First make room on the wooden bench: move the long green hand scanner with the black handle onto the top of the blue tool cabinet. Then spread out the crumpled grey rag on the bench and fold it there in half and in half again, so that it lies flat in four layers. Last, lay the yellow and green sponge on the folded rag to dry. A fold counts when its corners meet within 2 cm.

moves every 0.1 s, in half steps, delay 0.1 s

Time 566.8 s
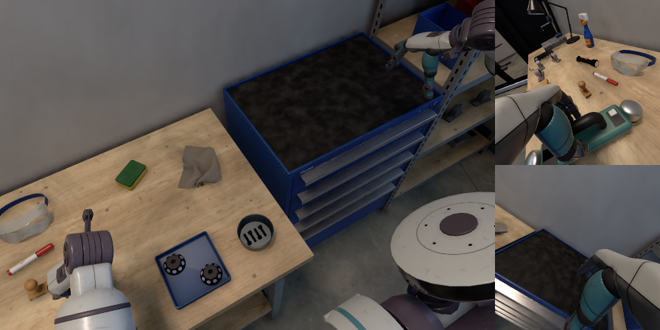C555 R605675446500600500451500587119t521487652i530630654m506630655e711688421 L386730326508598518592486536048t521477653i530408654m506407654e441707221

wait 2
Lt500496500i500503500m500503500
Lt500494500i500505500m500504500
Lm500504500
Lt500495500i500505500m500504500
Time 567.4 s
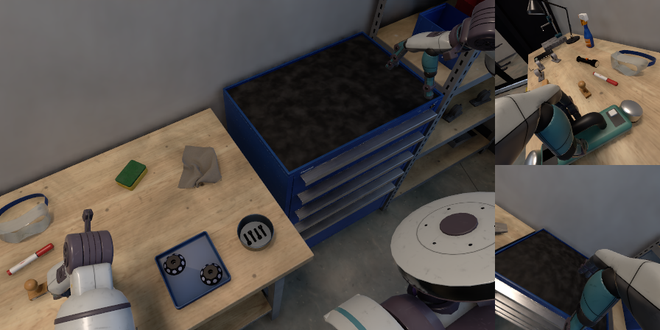C555 R605675446500600500451500587119t521487652i530630654m506630655e711688421 L386730326508598518592486536040t522472653i530412654m506411654e441707221

Lt500496500i500505500m500504500
Lt500496500i500505500m500504500
Lt500495500i500505500m500504500
Lt500495500i500505500m500504500
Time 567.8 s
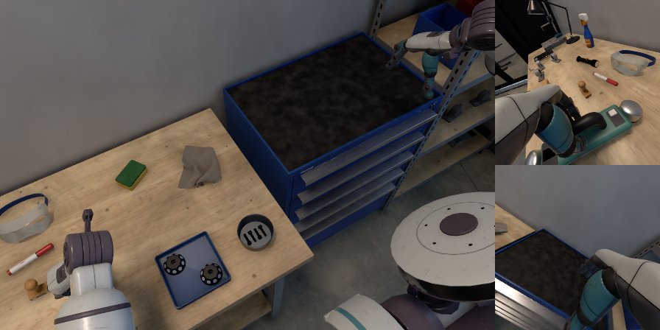C555 R605675446500600500451500587119t521487652i530630654m506630655e711688421 L386730326508598518592486536030t522467654i530418655m506416654e441707221

Lt500495500i500505500m500504500
Lt500495500i500505500m500504500
Lt500495500i500505500m500504500
Lt500495500i500505500m500504500
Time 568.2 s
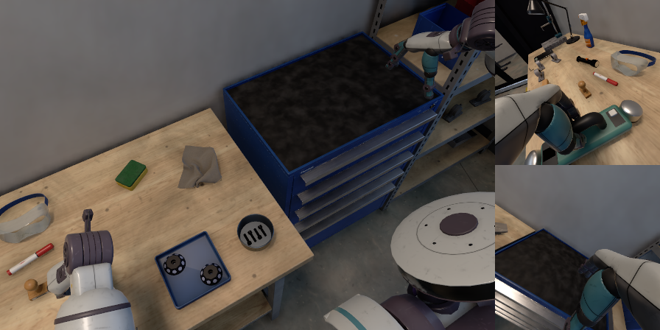C555 R605675446500600500451500587119t521487652i530630654m506630655e711688421 L386730326508598518592486536019t522462654i530424655m506420654e441707221

Lt500500499i500505500m500504500
Li500505500m500504500
Li500501500m500504500
Lm500504500
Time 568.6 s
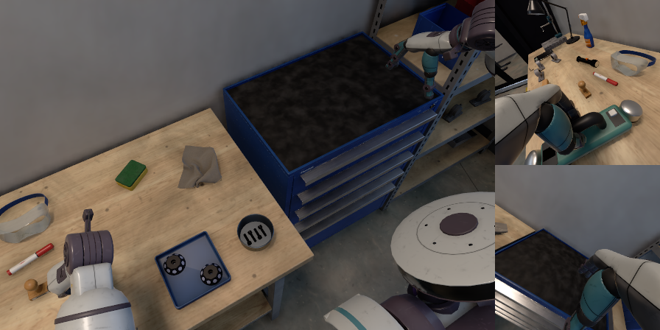C555 R605675446500600500451500587119t521487652i530630654m506630655e711688421 L386730326508598518592486536015t522462653i530428655m506425654e441707221

Lm500504500
Lt500500501m500504500
Lm500504500
Lm500504500
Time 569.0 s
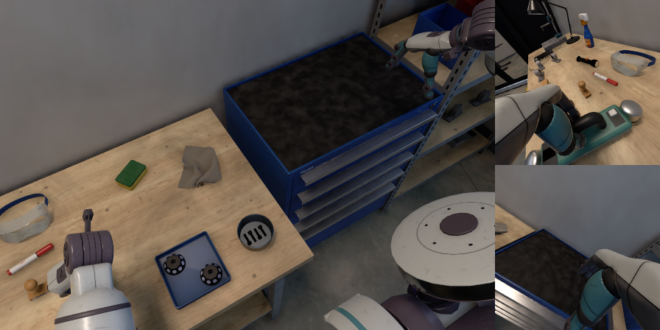C555 R605675446500600500451500587119t521487652i530630654m506630655e711688421 L386730326508598518592486536013t522463654i530427655m506430654e441707221

Lm500505500
Lt500496499i500501499m499500500
Lt501484496i500509497m500502498
Lt502473491i499517494m500506496
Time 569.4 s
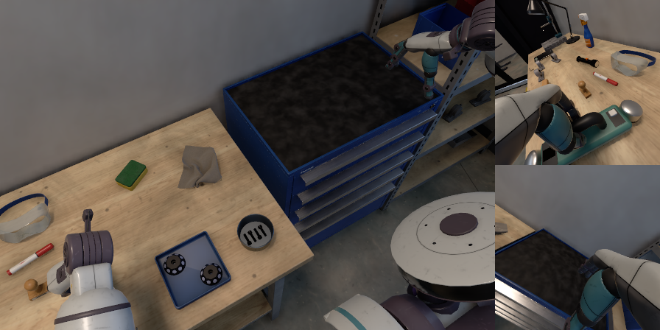C555 R605675446500600500451500587119t521487652i530630654m506630655e711688421 L386730326508598518592486536010t522461653i530428654m506432654e441707221

L500500500t504466486i499522491m501510494
Lt504469487
L499486498t503472489i499523491m501509496
L500464500i499523490
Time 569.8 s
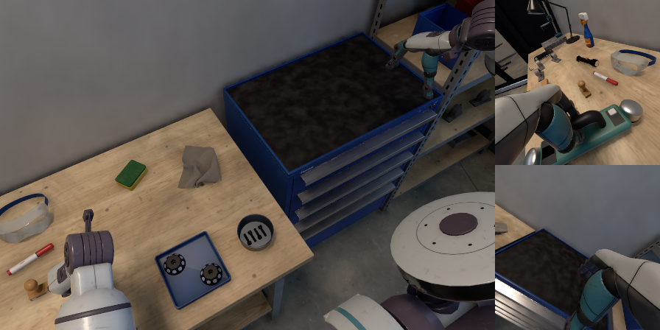C555 R604675446500600500451500587119t521487652i530630654m506630655e711688421 L386730326508598518592486536001t521454651i529429654m506435653e441707221

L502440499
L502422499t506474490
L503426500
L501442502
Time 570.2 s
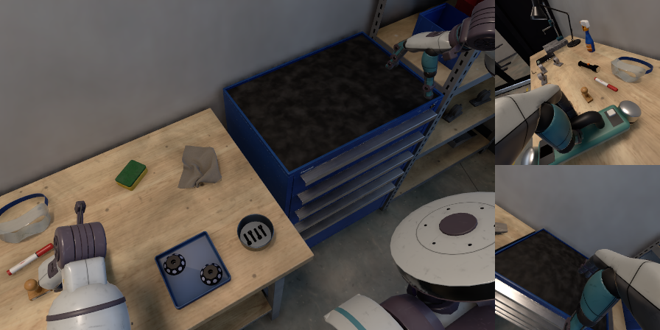C555 R605675446500600500451500587119t521487652i530630654m506630655e711688421 L386717326508598518592486536000t520454651i526430654m506436653e439707226

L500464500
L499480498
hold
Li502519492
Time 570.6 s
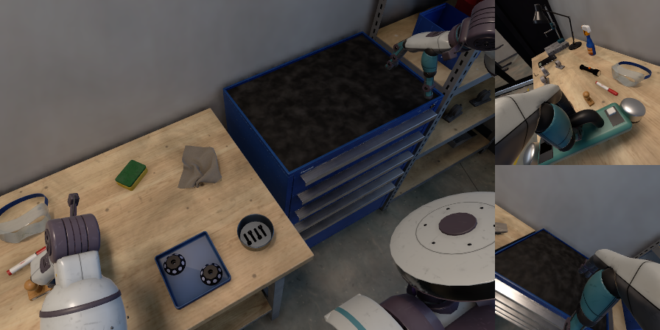C555 R605675446500600500451500587119t521487652i530630654m506630655e711688421 L385713326508598518592486536000t521448650i526434652m507439651e438708228

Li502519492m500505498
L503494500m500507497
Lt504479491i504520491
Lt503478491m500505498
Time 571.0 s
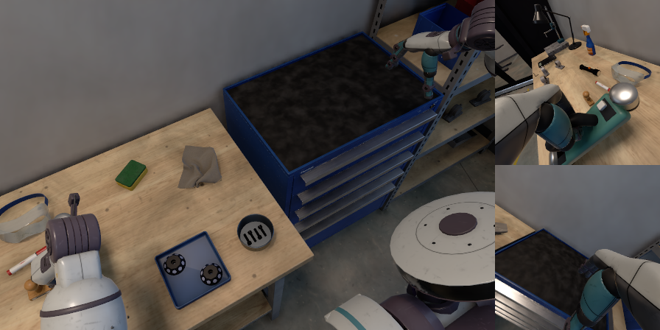C555 R604675446500600500451500587119t521487652i530630654m506630655e711688421 L386713326508598518592486536000t521449650i525435652m506440651e438708228

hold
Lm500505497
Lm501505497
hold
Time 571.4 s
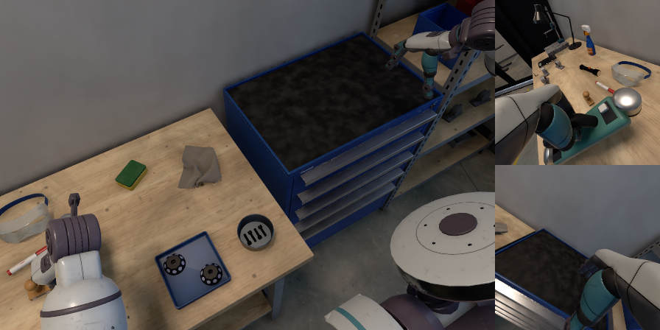C555 R604675446500600500451500587119t521487652i530630654m506630655e711688421 L386713326508598518592486536000t520449650i525435652m506440651e438708228

L512488511500504500500
L527482528500508500500i503520491m500506497e491498521
L536476541498508501500e486498532
L540476543498510501500e484498533
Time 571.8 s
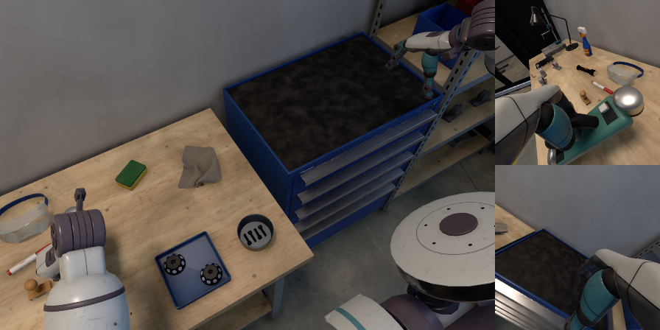C555 R604674446500600500451500587119t521487652i530630654m506630655e711687421 L390710331508598518594486532000t522449650i533437652m506439652e437708232

L541476544500510500500t501478491i496515493m500508495e486496532
Re500502500 L540474543500510500500i495512494e489488530
Re500502500 L542472546500512500500i496513494m501508495e492478530
L547472550500512497500i499517492m502507496e493478535
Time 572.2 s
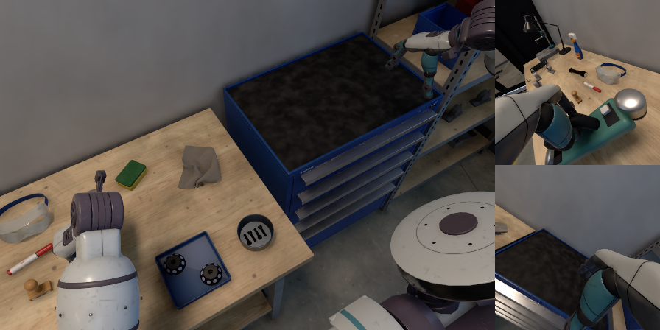C555 R604675446500600500451500587119t521487652i530630654m506630655e711688421 L399707341509598517596487524000t520448650i529436652m505440651e435705239

Re503498498 L551470555500514497500t504479492e490474539
L559468566500516500500i501518492m501508496e491470546
L567468575500518500500i503519491e489470554
L572470579500520500500t505478491e489472561
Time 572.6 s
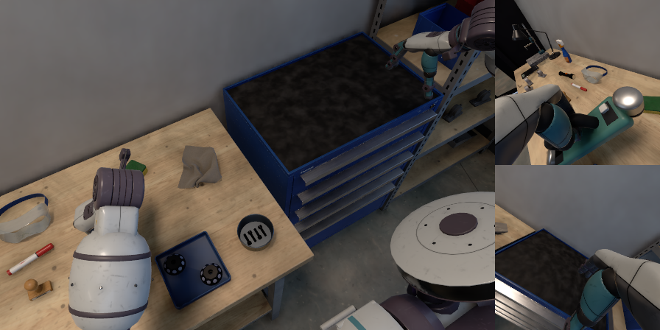C555 R604675446500600500451500587119t521487652i530630654m506630655e711687421 L412701355512598515598486513000t520449651i528436653m506440651e432699249

L575474579502520499500i501519491e490478566
L575478579502520499500i496514494m500509495e493474563
L574484577499520498500e495474562
L574488577500520500500i497515493e497478568
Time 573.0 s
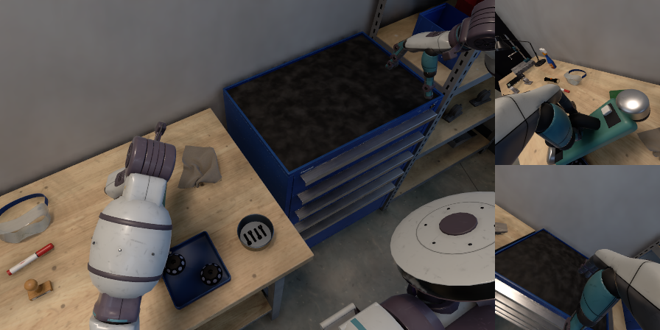C555 R605675446500600500451500587119t521487652i530630654m506630655e711688421 L428698372514598513599486498000t520448651i529436653m505441651e431693263

L575490579502520499500i500519491e498484570
L577492578502522499500e502476569
L577492578500522500500e507462561
L576492576500520500500e509464565
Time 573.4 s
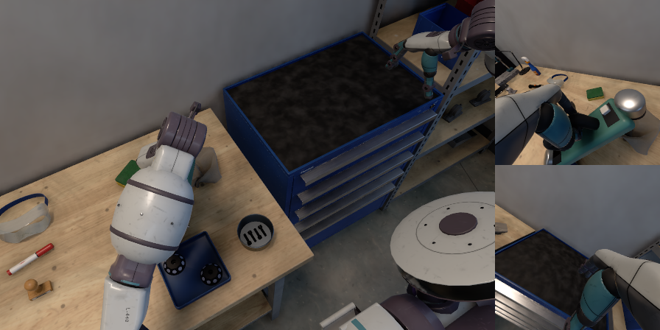C555 R604675446500600500451500587119t521487652i530630654m506630655e711688421 L444697389516598511597486482000t520448651i531437653m504441651e431688278

L576490576502520499500i498517492e510476574
L575492579502520499500e511482575
L575492579502520499500e515480577
L575492579502520499500i499518492m503509495e518482578
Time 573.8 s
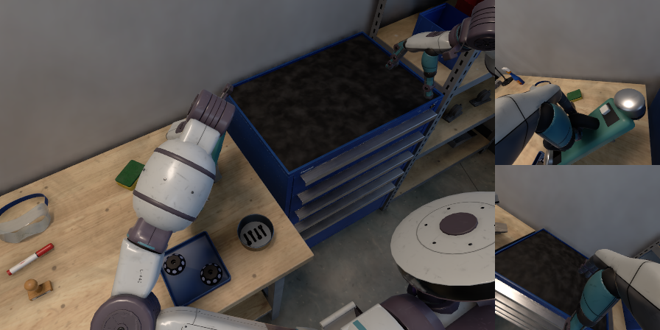C555 R604675446500600500451500587119t521487652i530630654m506630655e711687421 L461697406518598508593486467000t520448651i530437653m504441651e434683295

L576490576500522500500e522484580
L576492576500522500500e525486580
L575492579502520499500t504477491i502519491m498505498e527486576
L575490579502520499500t505475489i502517492e531488579
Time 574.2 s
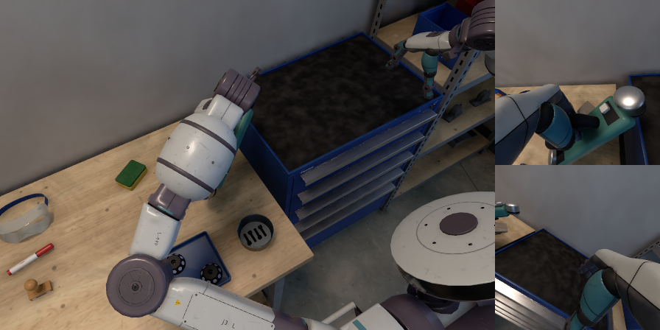C555 R605675446500600500451500587119t521487652i530630654m506630655e711687421 L477696423519598505587486453000t520450651i527437653m508441651e440680313

L576492576502520499500t505476490i502518491e535492581
L576492576503520500500m500507496e537492577
L574492577503520500500t505477491e541490576
L575492579503520500500e546488575
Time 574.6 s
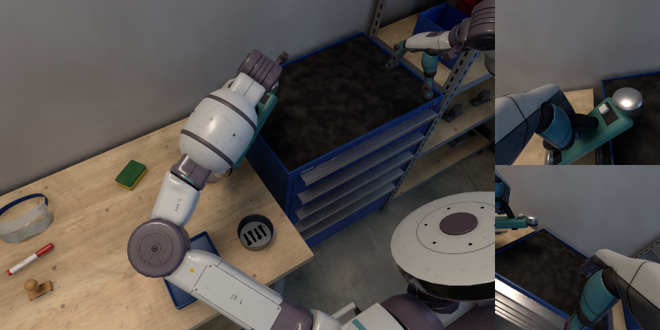C555 R605675446500600500451500587119t521487652i530630654m506630655e711687421 L494695440520598502579486440000t519449651i525436653m505441651e448678330

L575492579502520499500e549488573
L574490577502520499500i503519492e552488571
L574490577503520500500e554494570
L576490576503520500500i502519491e560492571
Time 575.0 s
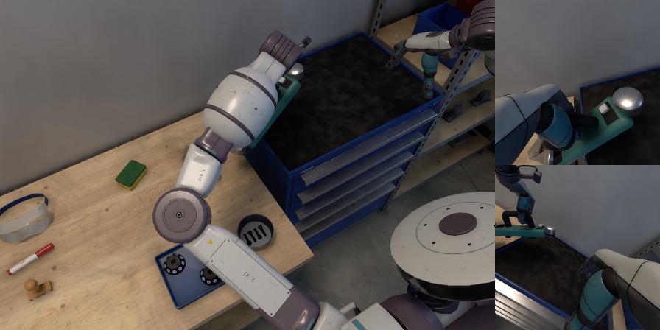C555 R605675446500600500451500587119t521487652i530630654m506630655e711688421 L510695458520598499568485428000t521449651i531437653m505441651e460676346

L576492576503520500500i497519491m502507496e564492570
L574492577503520500500m502508495e566496566
L574492577503520500500e569498564
L574496577503522500500i496519490e573498561
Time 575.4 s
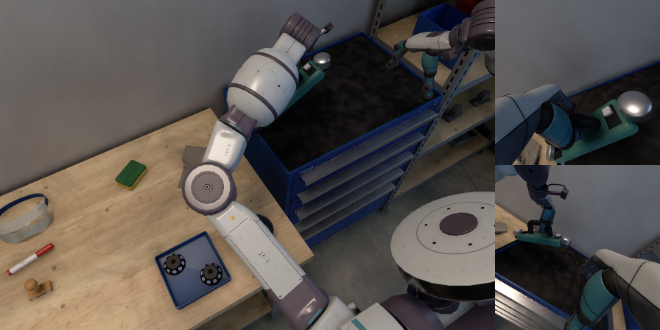C555 R605675446500600500451500587119t521487652i530630654m506630655e711687421 L527694475520598496556485419000t522449651i533438653m507440652e475675361

L567504570503520500500e566506552
L547522550503512500500e545512537
L529542531502506499500t505478491e521522522
Re503498498 L511554512e496530508
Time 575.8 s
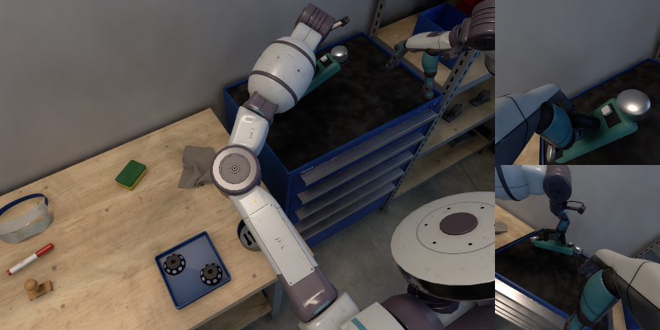C555 R605675447500600500451500587119t521487652i530630654m506630655e711688421 L539700487519598493547485413000t521449651i530438653m507441651e486678371

L500554500e484528499
L495550496503500500500t506478491m500507496
L497536500
L500518500t508477490i498521489m500505498
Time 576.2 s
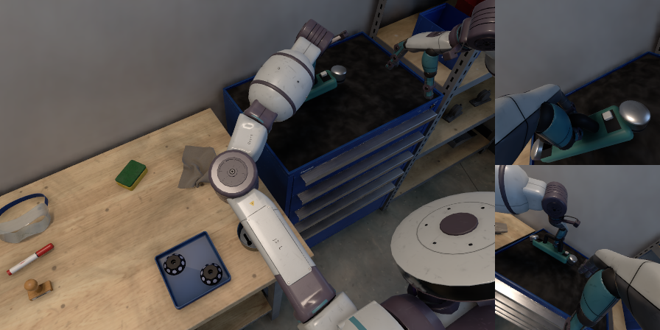C555 R605675446500600500451500587119t521487652i530630654m506630655e711688421 L539712487519598494547486413000t521449651i530438653m507442651e483684371

hold
Lt508477491
Li498521489
hold
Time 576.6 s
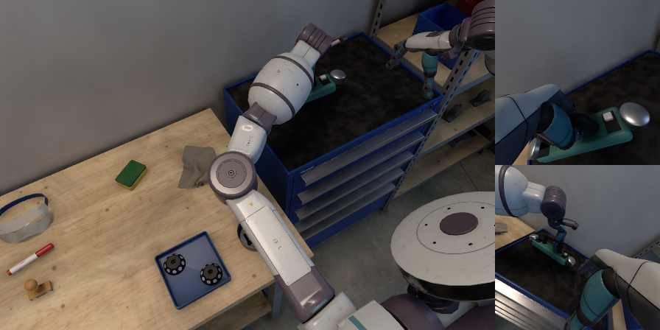C555 R605675446500600500451500587119t521487652i530630654m506630655e711688421 L539712487519598495547486413000t522449651i531438653m507442652e483684371

hold
L499498498i499522489
L499502498t509476490
L499506498
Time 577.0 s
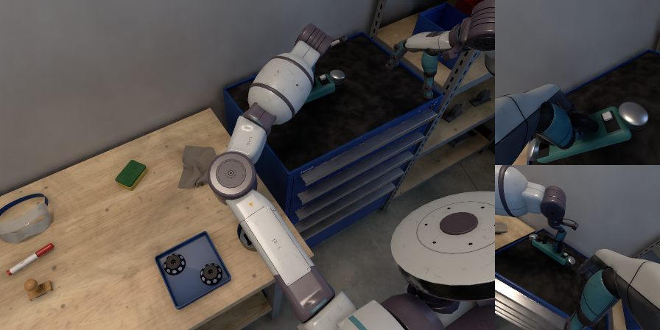C555 R605675446500600500451500587119t521487652i530630654m506630655e711688421 L539713487519598495547486413000t521449652i529437653m507442652e482685371

L502508499
L502508499
L500508500
L499506498
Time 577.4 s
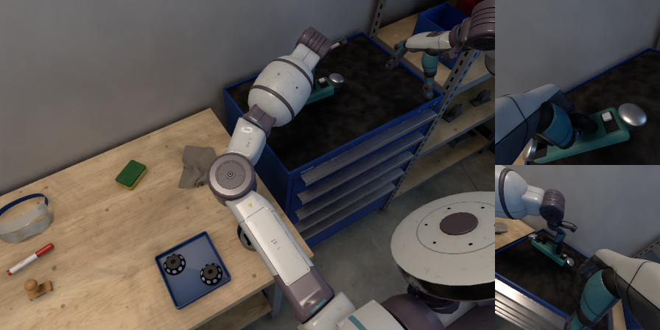C555 R605675446500600500451500587119t521487652i530630654m506630655e711688421 L539716487518598494547486413000t521449652i529437653m507442652e482686371

L499506498500500497500
L499506498t510477490
L499508498
L499508498
